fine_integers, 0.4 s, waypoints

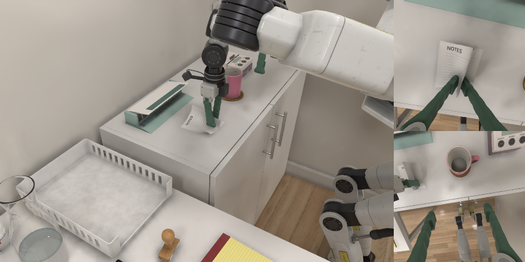R 511 46 983, 0 0 -100, 0 -100 0, 124. L 608 240 819, 0 0 -100, 3 -100 0, 5. Camera 170 1057 1469, 42 -68 -60, -85 -52 0
51068,4554,98322,-31413,-1,-6,12400,60807,23965,81865,31385,448,61,493

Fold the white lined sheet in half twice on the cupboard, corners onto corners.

51073,4529,98322,-31416,6,-11,12400,59695,25069,85879,28724,297,-16,0
